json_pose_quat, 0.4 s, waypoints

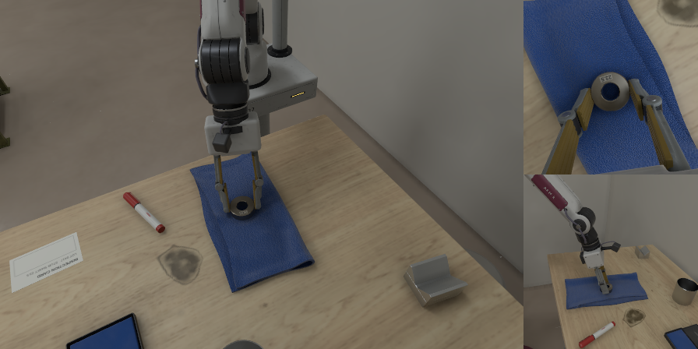R 522 -239 935, 32 -12 -94, -35 -94 0, 51. Camera 932 -378 1492, -61 28 -74, 45 89 -3
{"arm": {"position": [0.522, -0.239, 0.935], "rotation": [0.029, 0.969, -0.174, 0.173], "gripper": 0.051}}

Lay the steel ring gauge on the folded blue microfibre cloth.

{"arm": {"position": [0.522, -0.239, 0.934], "gripper": 0.068}}
